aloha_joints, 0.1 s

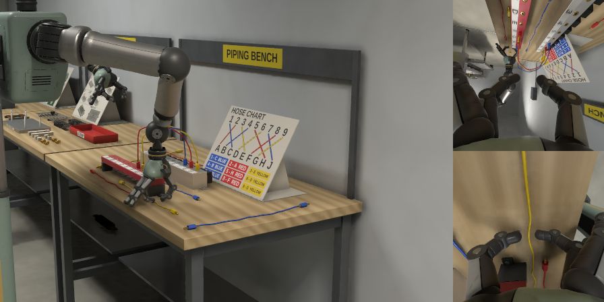R joints 81 47 -122 114 -57 -20 -27, 377 -241 7, -2 -1 -100, -100 0 2, 20, tips 0 -20 129, 23 102 129, 0 17 130, -23 100 132. L joints 81 86 -86 124 -44 30 -33, 438 222 296, 13 -78 -62, 99 17 0, 27, tips 0 23 145, 23 -102 129, 0 -22 147, -23 -102 129. Torso joints 875. Base. Camera -489 -2064 608, 52 83 -21, 85 -53 0
[1.409, 1.509, -1.509, 2.160, -0.768, 0.520, -0.576, 0.22, 0.000, 0.023, 0.145, 0.023, -0.102, 0.129, 0.000, -0.022, 0.147, -0.023, -0.102, 0.129, 1.412, 0.818, -2.132, 1.991, -0.989, -0.344, -0.472, 0.16, 0.000, -0.020, 0.129, 0.023, 0.102, 0.129, 0.000, 0.017, 0.130, -0.023, 0.100, 0.132, 0.875, 0.000, 0.000, 0.000]

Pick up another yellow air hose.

[1.408, 1.509, -1.509, 2.159, -0.767, 0.520, -0.577, 0.22, 0.000, 0.023, 0.145, 0.023, -0.103, 0.130, 0.000, -0.022, 0.146, -0.023, -0.102, 0.130, 1.391, 0.805, -2.133, 1.971, -0.971, -0.352, -0.481, 0.09, 0.000, -0.015, 0.129, 0.023, 0.103, 0.129, 0.000, 0.012, 0.131, -0.023, 0.102, 0.129, 0.875, 0.000, 0.000, 0.000]
